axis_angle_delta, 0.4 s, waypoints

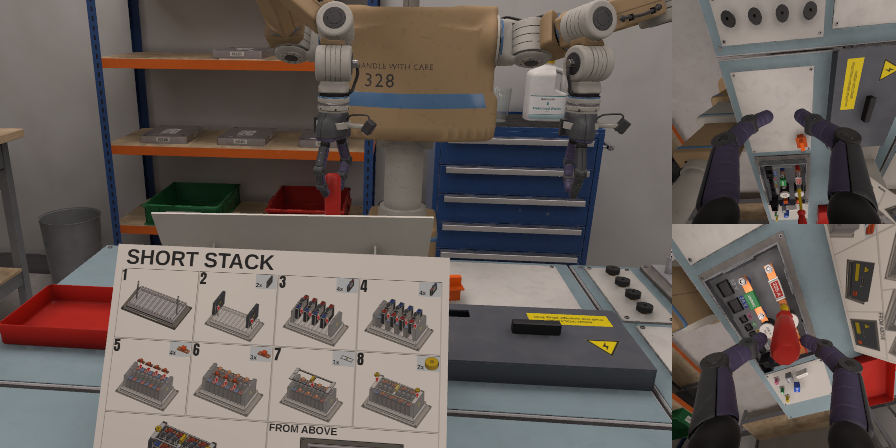R 391 -130 221, 0 0 -100, 92 -38 0, 38, tips 0 -28 146, 0 27 146. L 347 332 226, 0 0 -100, 100 0 0, 24, tips 0 20 146, 0 -20 146. Base. Camera 1551 25 537, -94 -12 -32, -13 99 1

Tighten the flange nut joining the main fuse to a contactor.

right position: 0.1 0.0 0.0; rotation: 0.00 0.01 -1.00 4.9; gripper: 2.8; thumb: 0.0 0.7 0.0; index: 0.0 -0.5 0.0
left position: 0.0 0.0 0.0; rotation: 0.98 0.18 -0.09 0.1; gripper: 2.4; thumb: 0.0 0.0 0.0; index: 0.0 0.0 0.0
base: 0.0 0.0 0.0
